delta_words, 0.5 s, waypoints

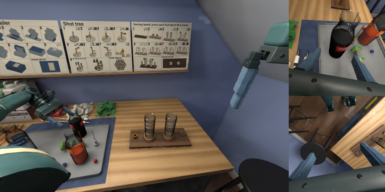R 225 103 143, 0 100 0, -90 0 44, 110. L -426 390 450, 73 67 -10, -14 0 -99, 76. Base. Head 26 29. Camera 509, 0 48 88, 100 0 0

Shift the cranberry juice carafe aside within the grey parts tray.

R right 0 L down 9 tipaway 0 B500500500
